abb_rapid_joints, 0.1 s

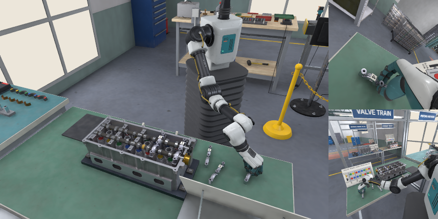R joints 39 1 59 25 -65 -39, 635 -175 15, 3 2 -100, 82 57 4, 12, tips 15 31 124, 24 58 125, 6 57 125, -10 40 60, -20 38 55. Torso joints 365. Base. Camera 1159 -775 853, -78 27 -57, 34 94 -3
MoveAbsJ [39.1,1.3,59.5,24.7,-65.4,-39.5], vmax, fine, tool0;
g_MoveTo 11.6;
Set_thumb [15.4,31.1,124.1];
Set_index [23.6,57.9,124.8];
Set_middle [5.7,57.4,125.1];
Set_ring [-10.0,39.9,60.5];
Set_little [-20.5,38.4,54.5];
Set_torso [365.3];
Set_base [0.0,0.0,0.0];

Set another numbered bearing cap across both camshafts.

MoveAbsJ [38.9,1.3,60.9,24.5,-66.5,-38.9], vmax, fine, tool0;
g_MoveTo 0.0;
Set_thumb [16.3,41.9,121.0];
Set_index [22.7,53.2,123.1];
Set_middle [6.1,52.3,123.3];
Set_ring [-10.2,40.2,60.2];
Set_little [-19.8,38.1,55.1];
Set_base [-0.2,0.0,0.0];
